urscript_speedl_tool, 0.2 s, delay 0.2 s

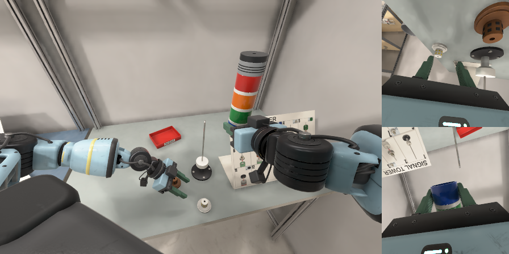R 133 258 349, -19 34 92, -98 1 -20, 55. L -24 539 322, 72 69 -10, 14 0 99, 55. Base. Head 25 37. Camera 621, 0 61 80, 100 0 0

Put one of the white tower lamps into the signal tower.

speedl(in_tool([0.000, 0.000, 0.000, 0.00, 0.00, 0.00]), a=5) # right
rq_move(151) # right
speedl(in_tool([-0.025, -0.020, 0.021, 0.03, 0.00, -0.02]), a=5) # left
rq_move(127) # left
set_base([0.000, 0.000, 0.00])
set_head([0.00, 0.00])
